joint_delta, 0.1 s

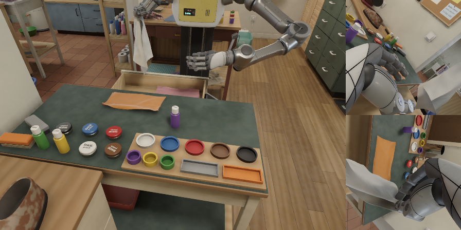R joints 110 64 -79 113 -100 99 -165, 537 -221 1132, 9 -76 -64, 79 45 -42, 0, tips 18 45 133, 24 61 135, 6 61 135, -11 57 131. L joints 44 55 -68 109 3 13 143, 559 10 951, -35 -93 -13, -94 35 0, 47, tips 13 -19 134, 25 -83 135, 6 -83 136, -11 -83 132. Torso joints 650. Base. Camera 1506 62 1376, -77 -11 -63, -15 99 0

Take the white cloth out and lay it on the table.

R508487487484504515524499t500505498i500495499m500497499 L494498504505499491498500t500500500i500500500m500500500r500500500 B500500500
